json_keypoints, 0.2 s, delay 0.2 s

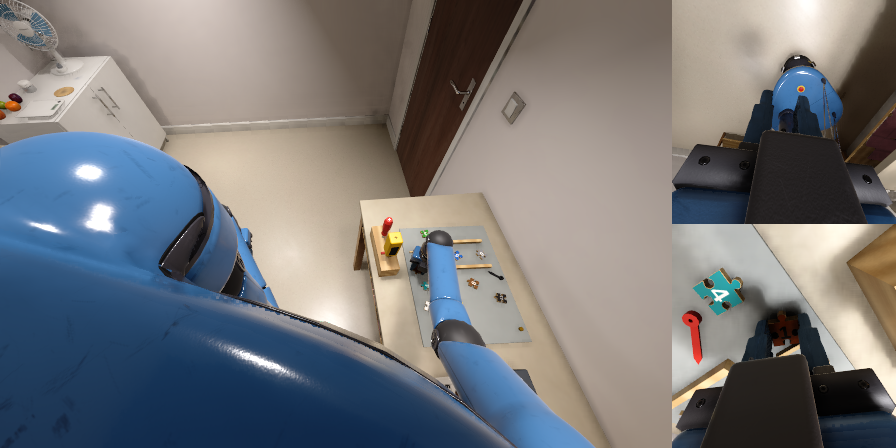R 544 -61 24, 0 0 -100, -11 99 0, 32. L 219 471 171, 0 0 -100, 64 -77 0, 26. Base. Camera 88 35 914, 45 27 -85, 52 -86 0
{"right": {"points": [544.6, -61.2, 143.6, 547.4, -87.0, 23.6, 541.4, -35.5, 23.6]}, "left": {"points": [218.6, 471.2, 290.8, 233.4, 453.6, 170.8, 204.0, 488.8, 170.8]}, "base": [0.0, 0.0, 0.000]}

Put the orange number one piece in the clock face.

{"right": {"points": [544.0, -61.7, 158.6, 546.6, -86.2, 38.6, 540.9, -37.2, 38.7]}, "left": {"points": [218.7, 471.1, 290.9, 233.5, 453.4, 170.9, 204.1, 488.6, 170.8]}}
